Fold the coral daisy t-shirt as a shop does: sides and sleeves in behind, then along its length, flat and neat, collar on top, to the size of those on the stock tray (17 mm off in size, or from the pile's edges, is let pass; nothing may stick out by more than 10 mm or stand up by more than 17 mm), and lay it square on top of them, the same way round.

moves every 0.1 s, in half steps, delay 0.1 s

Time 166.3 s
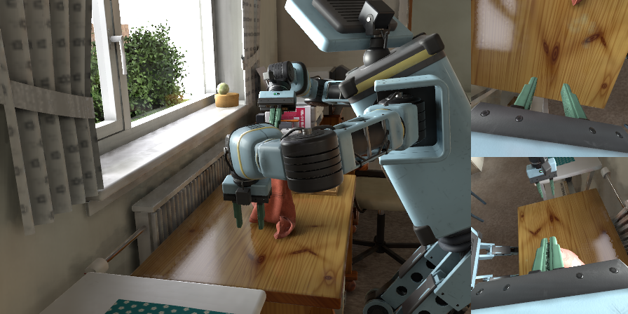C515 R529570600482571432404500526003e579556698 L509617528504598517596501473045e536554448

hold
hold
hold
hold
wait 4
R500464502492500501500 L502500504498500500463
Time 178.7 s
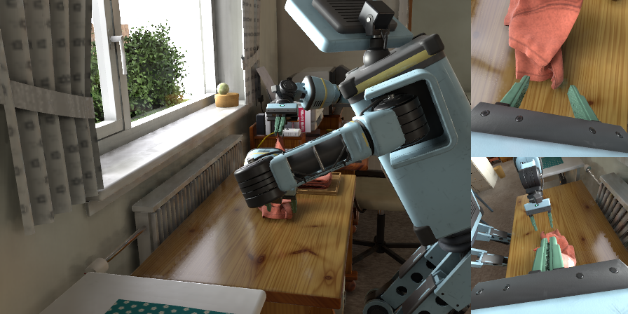C515 R537585658478556420404500527003e625562713 L535637607514586549596500473063e515580504

L522514503481500506500
L511518505485500504490
L507520507486500502500
L505520509488500503500
L503518506492500503500
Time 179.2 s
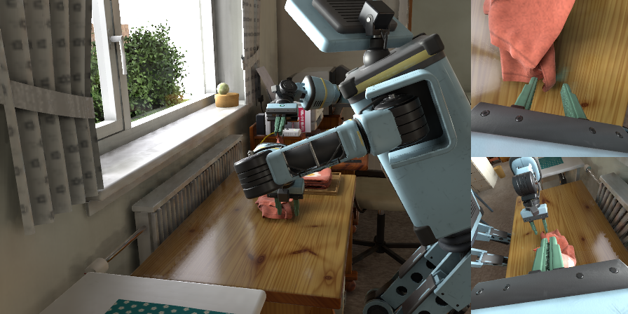C515 R537585658478556420404500527003e625562713 L540641609510593535596500473044e515579515

L503514504
L502512502
L500510502
L500506502
hold
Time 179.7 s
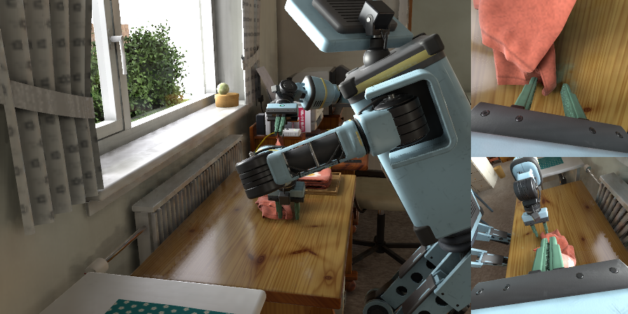C515 R537585658478556420404500527003e625562713 L540645610509594533596500473044e516580518

hold
hold
L498500500500500500494
L496500502500500500488
L496500502
L496500502500500500494
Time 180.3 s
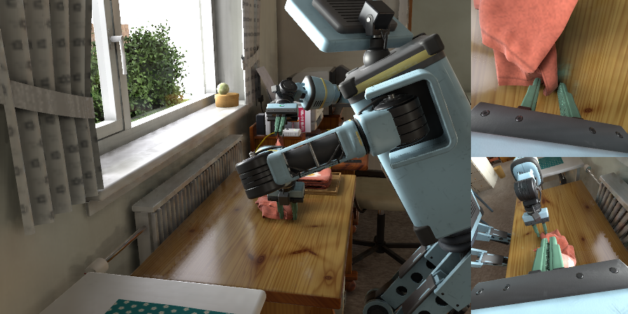C515 R537585658478556420404500527003e625562713 L540645610509594533596500473032e516580518

L496500502
L496500502500500500490
L496500502500500500490
L494500501500500500497
L496500502
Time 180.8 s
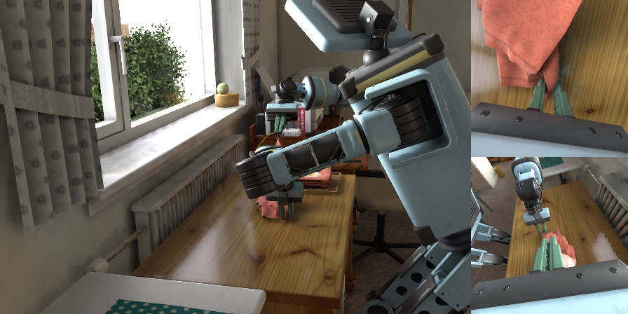C515 R537585658478556420404500527003e625562713 L539645610509594533596500473016e516580519

L496500502500500500495
L496500502
L496500502
L498500502500500500503
hold
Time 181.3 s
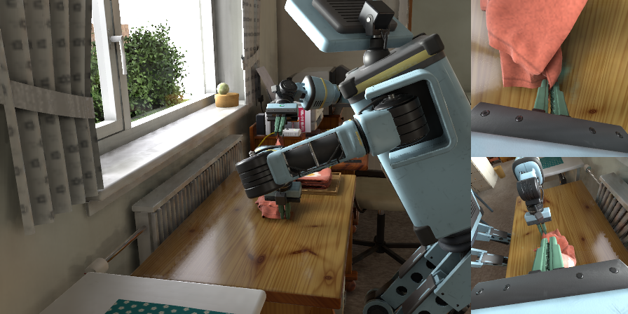C515 R537585658478556420404500527003e625562713 L538645611509594533596500473006e516580519

hold
L500500500500500500495
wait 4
L500500500500500500490
hold
hold
R504496498 L504486484502500498500
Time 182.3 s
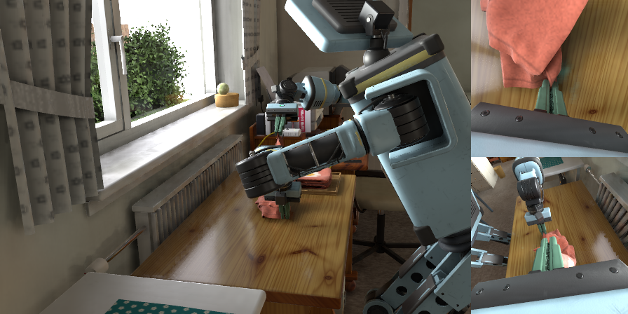C515 R537585658478556420404500527003e625562713 L537645611509594533596500473003e516580519

R508494497 L510472469506500499500
R513492495 L512466463506500499500
R513492495 L514468463506500499500
R512492499 L514470465506500499500e493484457
R510490497 L512468465506500497500
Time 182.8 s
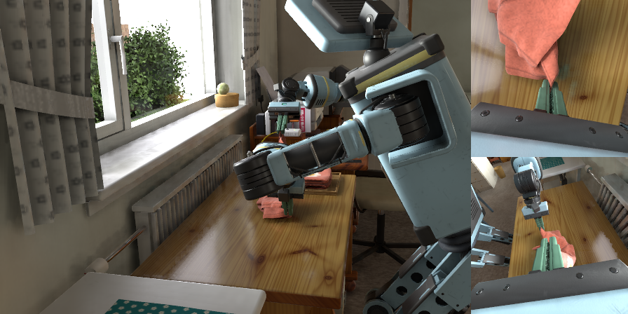C515 R539583657477556420404500527003e627561713 L540639604510592537596500473003e514578510

R513488493498500500500 L505460458506500497500
R513486491 L498452451506500497500
R515486492498500500500 L496450447506500499500
R515486492 L496450447506500499500
R515486492498500500500 L496450449506500497500
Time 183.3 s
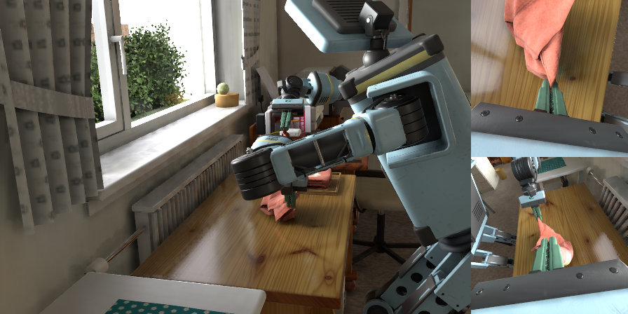C515 R542580655477555420404500527003e630559713 L541627592511590543596500474003e514572495

R515486492 L496450449506502497500
R515486492498498502500 L496450449506502497500
R513486491 L496450449506500497500e520466432
R513486491498500500500 L496450449508500499500e526466431
R513486491 L496450449508500499500e532470431
